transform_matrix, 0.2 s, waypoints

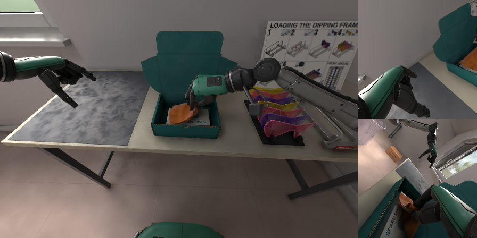R 522 -21 97, 27 30 -92, 0 95 31, 0, tips 16 35 126, 25 49 125, 6 50 126, -10 43 56, -22 42 50. L 498 320 171, 20 -26 -94, -95 19 -26, 61, tips 15 5 125, 15 -98 126, 7 -43 74, -10 -40 66, -21 -39 59. Base. Head 3 34. Camera 192 5 391, 67 5 -74, 6 -100 -1
right matrix: -0.962 -0.005 0.272 0.522 0.079 0.952 0.296 -0.021 -0.260 0.306 -0.916 0.097; gripper: 0.000; thumb: 0.016 0.035 0.126; index: 0.025 0.049 0.125; middle: 0.006 0.050 0.126; ring: -0.010 0.043 0.056; little: -0.022 0.042 0.050
left matrix: -0.248 -0.947 0.205 0.498 -0.947 0.192 -0.258 0.320 0.205 -0.258 -0.944 0.171; gripper: 0.061; thumb: 0.015 0.005 0.125; index: 0.015 -0.098 0.126; middle: 0.007 -0.043 0.074; ring: -0.010 -0.040 0.066; little: -0.021 -0.039 0.059
base: 0.000 0.000 0.000
head: 0.058 0.594

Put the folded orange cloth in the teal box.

right matrix: -0.962 -0.005 0.272 0.521 0.079 0.952 0.296 -0.023 -0.260 0.306 -0.916 0.095; thumb: 0.016 0.052 0.120; index: 0.022 0.042 0.123; middle: 0.006 0.043 0.123; ring: -0.011 0.043 0.056; little: -0.021 0.042 0.050
left middle: 0.007 -0.044 0.074
head: 0.060 0.593
